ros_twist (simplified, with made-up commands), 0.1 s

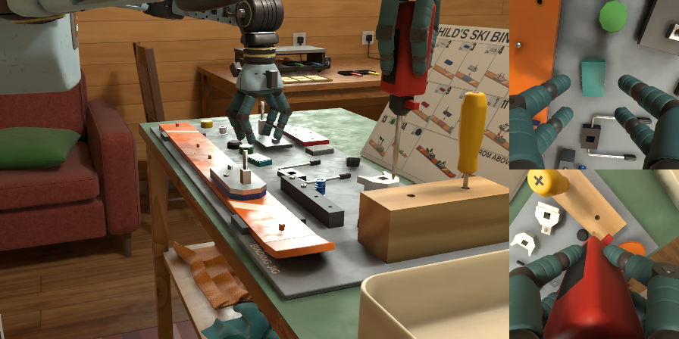R 487 -388 1063, 0 2 -100, -70 -72 -1, 16, tips 19 -17 129, 19 16 129, -19 18 129, -19 -19 130. L 447 10 889, 0 0 -100, 97 25 0, 44, tips 19 30 131, 19 -30 131, -19 -30 131, -19 30 131. Base. Camera 89 -955 1140, 32 90 -30, 94 -34 0

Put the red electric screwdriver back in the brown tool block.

right_twist: {linear: {x: 0.006, y: -0.017, z: -0.004}, angular: {x: 0.00, y: 0.00, z: 0.00}}
right_gripper: {position: 0.001}
right_thumb: {thumb_x: 0.000, thumb_y: 0.000, thumb_z: 0.000}
right_index: {index_x: 0.000, index_y: 0.000, index_z: 0.000}
right_middle: {middle_x: 0.000, middle_y: 0.000, middle_z: 0.000}
right_ring: {ring_x: 0.000, ring_y: 0.000, ring_z: 0.000}
left_twist: {linear: {x: 0.000, y: 0.000, z: 0.000}, angular: {x: 0.00, y: 0.00, z: 0.00}}
left_gripper: {position: 0.044}
left_thumb: {thumb_x: 0.000, thumb_y: 0.000, thumb_z: 0.000}
left_index: {index_x: 0.000, index_y: 0.000, index_z: 0.000}
left_middle: {middle_x: 0.000, middle_y: 0.000, middle_z: 0.000}
left_ring: {ring_x: 0.000, ring_y: 0.000, ring_z: 0.000}
cmd_vel: {linear: {x: 0.000, y: 0.000}, angular: {z: 0.00}}
